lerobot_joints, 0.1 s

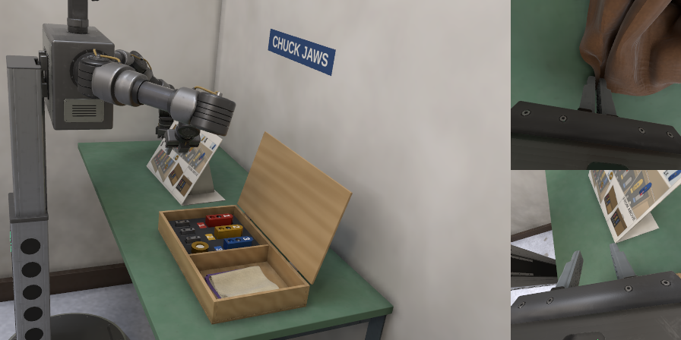R joints 87 54 -108 138 -32 -9 -105, 359 -126 268, 5 70 -71, 100 -6 1, 45. L joints 71 44 -123 44 -45 20 -108, 526 580 14, 1 1 -100, -50 -87 -1, 5. Torso joints 922. Base. Camera -176 -1774 880, 43 83 -35, 90 -42 12
{"right_j1.pos": 86.7, "right_j2.pos": 54.3, "right_j3.pos": -107.7, "right_j4.pos": 138.5, "right_j5.pos": -32.2, "right_j6.pos": -9.0, "right_j7.pos": -104.7, "right_grip.pos": 41, "left_j1.pos": 70.7, "left_j2.pos": 44.0, "left_j3.pos": -122.9, "left_j4.pos": 43.5, "left_j5.pos": -45.0, "left_j6.pos": 19.7, "left_j7.pos": -107.7, "left_grip.pos": 5, "t1.pos": 922.2, "forward.pos": 0.0, "left.pos": 0.0, "turn_left.pos": 0.0}

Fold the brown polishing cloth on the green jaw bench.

{"right_j1.pos": 86.8, "right_j2.pos": 54.1, "right_j3.pos": -107.7, "right_j4.pos": 138.3, "right_j5.pos": -32.3, "right_j6.pos": -9.0, "right_j7.pos": -104.4, "right_grip.pos": 41, "left_j1.pos": 70.6, "left_j2.pos": 44.0, "left_j3.pos": -122.9, "left_j4.pos": 43.8, "left_j5.pos": -45.1, "left_j6.pos": 19.6, "left_j7.pos": -107.7, "left_grip.pos": 6, "t1.pos": 921.7, "forward.pos": 0.2, "left.pos": 0.0, "turn_left.pos": 0.0}
